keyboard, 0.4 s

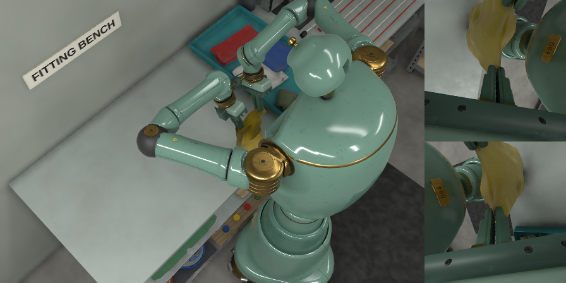R 171 1303 876, 19 91 -38, -66 40 63, 4. L 100 1301 804, 38 91 -17, 66 -39 -64, 2. Base. Camera 2330, 1 87 49, 100 -1 0

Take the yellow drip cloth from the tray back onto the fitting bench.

R> a25 f35 w12 i2 j2 L> a25 f37 w14 i2 j2 z2
